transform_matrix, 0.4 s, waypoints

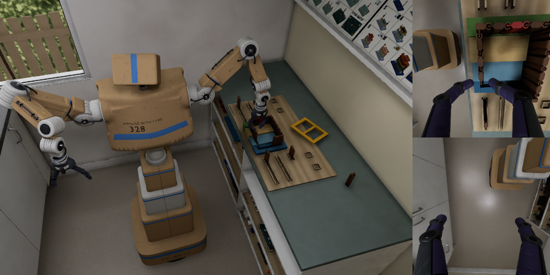R 255 -381 268, 0 0 -100, 0 100 0, 126, tips 0 -74 146, 0 74 147. L 43 586 137, -1 -1 -100, 1 100 -1, 27, tips 0 22 146, 0 -22 146. Base. Camera 1192 -22 1390, -67 18 -72, 27 96 -1
right matrix: -1.000 0.000 -0.002 0.255 0.000 1.000 0.000 -0.381 0.002 0.000 -1.000 0.268; gripper: 0.126; thumb: 0.000 -0.074 0.146; index: 0.000 0.074 0.147
left matrix: -1.000 0.006 -0.007 0.043 0.006 1.000 -0.010 0.586 0.007 -0.010 -1.000 0.137; gripper: 0.027; thumb: 0.000 0.022 0.146; index: 0.000 -0.022 0.146
base: 0.000 0.000 0.000

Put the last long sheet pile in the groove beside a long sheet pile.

left matrix: -1.000 0.006 -0.007 0.044 0.006 1.000 -0.012 0.588 0.007 -0.012 -1.000 0.137
